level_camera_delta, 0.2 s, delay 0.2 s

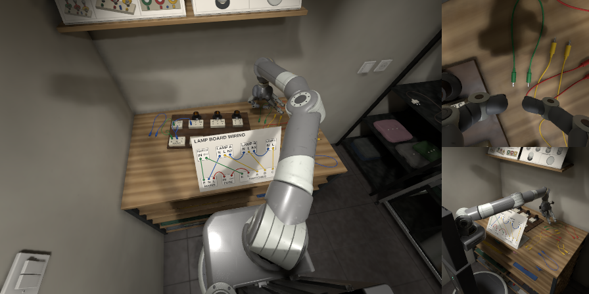R 251 753 825, 13 99 6, 95 -11 -29, 18, tips 0 -22 158, 30 125 157, 0 19 160, -30 125 157. Base. Head -9 55. Camera 876, 0 82 57, 100 0 0

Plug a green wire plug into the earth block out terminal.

R511564515500499499499t500500500i500500500m500500500r500500500 B500500500
